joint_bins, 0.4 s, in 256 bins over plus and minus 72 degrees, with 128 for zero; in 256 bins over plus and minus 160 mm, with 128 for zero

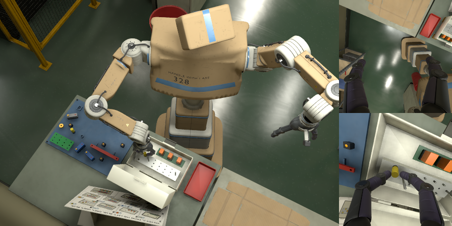R joints 87 30 -110 106 -70 -8 81, 345 -225 92, 0 0 -100, 10 100 0, 17, tips 0 -17 146, 0 17 146. L joints 155 3 142 69 85 77 -41, 378 374 517, 0 0 -100, 0 -100 0, 126, tips 0 75 146, 0 -74 147. Torso joints 649. Base. Camera 882 -37 1718, -43 -5 -90, -8 100 -1

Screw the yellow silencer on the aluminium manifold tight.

129 128 126 128 130 129 103 51 128 126 128 128 129 128 128 128 128 128 128 128 128 255 128 128 128 128 128 128 128 128 128 128
